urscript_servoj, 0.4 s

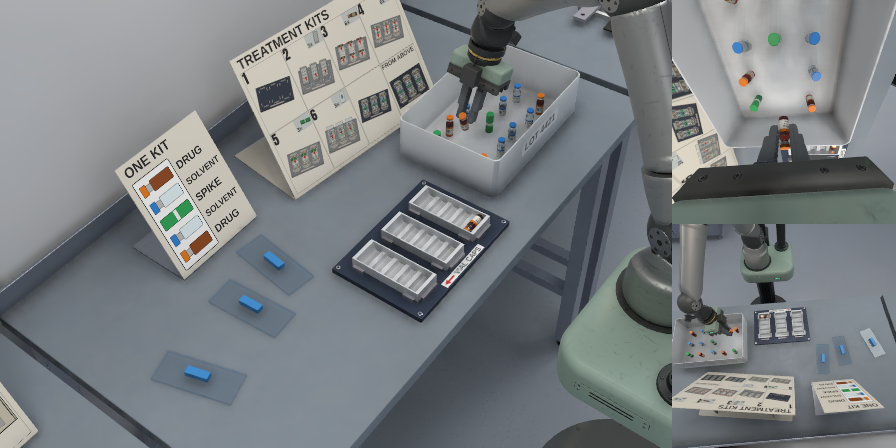R joints 22 26 1 103 20 54 55, 528 -121 127, 7 27 -96, -100 -2 -8, 15. Torso joints 525. Camera -238 1083 1312, 48 -50 -72, -77 -64 -6
servoj([0.3766, 0.4590, 0.0122, 1.7920, 0.3439, 0.9500, 0.9668])
rq_move(221)
set_torso([0.525])

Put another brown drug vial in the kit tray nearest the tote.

servoj([-0.1347, 0.2780, -0.1386, 2.0055, -0.2973, 0.6919, 1.7935])
rq_move(230)
